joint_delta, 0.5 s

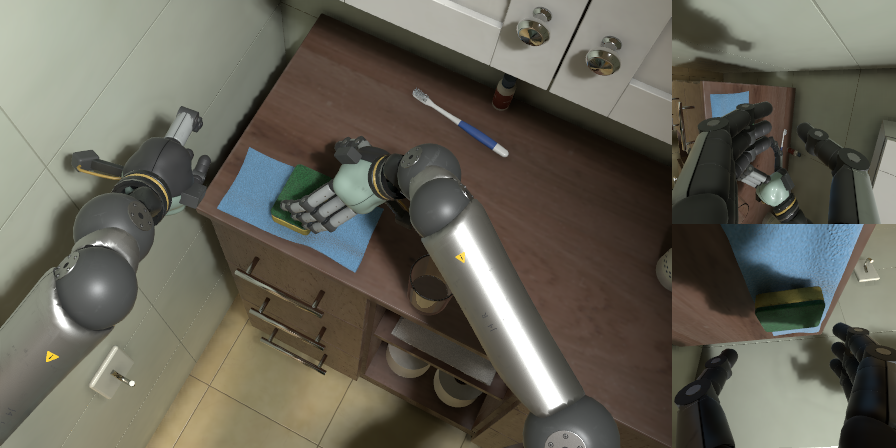R joints -15 122 26 93 -46 43 1, 601 -379 97, 48 45 -75, -68 73 1, 108, tips 0 -64 145, 23 61 147, 0 62 147, -23 62 147. L joints 140 -12 -94 51 -68 14 -52, 621 -216 271, 68 -37 -63, 46 -46 76, 28, tips 0 24 145, 23 -22 147, 0 -22 146, -23 -22 146. Torso joints 427. Camera 127 -254 1142, 36 -11 -93, -29 -96 0

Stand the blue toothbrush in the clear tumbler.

R485530498444502541485501t500500500i500500500m500500500r500500501 Lt500500500i500500500m500500500r500500500
